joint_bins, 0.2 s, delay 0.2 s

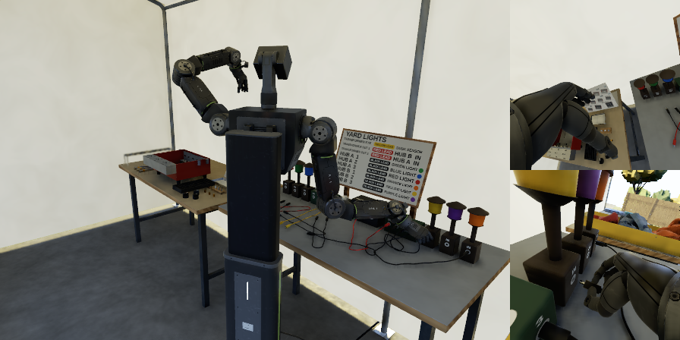R joints 2 4 53 82 -37 -49 93, 295 -631 859, 38 -33 -86, -53 -85 9, 2, tips 15 28 91, 17 46 92, 5 38 53, -9 36 47, -18 35 43. L joints -8 131 35 97 117 -70 29, 480 305 1465, 0 0 -100, -100 0 0, 81, tips 13 10 103, 18 -89 104, 3 -90 105, -11 -90 102, -24 -88 86. Torso joints 890. Base. Camera -1211 -461 1570, 89 36 -28, 38 -92 0

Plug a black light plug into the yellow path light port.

133 132 127 124 126 117 123 0 128 128 128 128 128 128 128 128 128 128 128 128 128 128 128 128 128 128 128 128 128 128 255 128 128 128 128 128 128 128 128 128 128 128 128 128 128 128 128 128 128 128
